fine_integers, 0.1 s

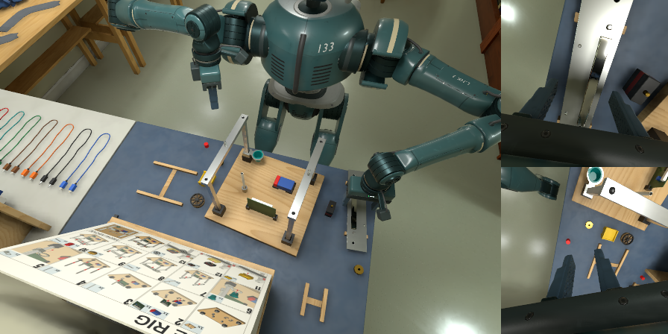R 302 -200 262, 13 -1 -99, 86 49 11, 29. L 385 266 43, 0 0 -100, 13 -99 0, 73. Base. Camera 775 105 805, -47 -22 -86, -32 94 -6
30184,-20042,26174,15257,26067,895,2897,38460,26580,4283,31322,2063,-50,7347,0,0,0

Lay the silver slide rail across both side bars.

30185,-20039,26179,15232,26067,924,2897,38515,26489,2656,31314,2059,-38,7347,1,-1,0
